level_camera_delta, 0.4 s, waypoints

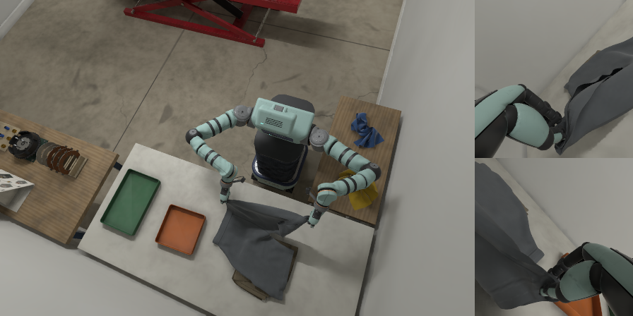R -202 1420 303, -4 99 -11, -38 -12 -92, 0, tips 13 32 105, 18 43 105, 3 41 105. L 214 1328 171, -5 99 -11, 37 12 92, 0, tips 15 -29 105, 18 -42 106, 3 -38 105. Base. Camera 1580, -9 93 36, 99 10 0

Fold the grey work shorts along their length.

R491489479496500501500t505537478i498478487m501489494 L488485467496500502500t502465481i497523487m502512492 B500500500
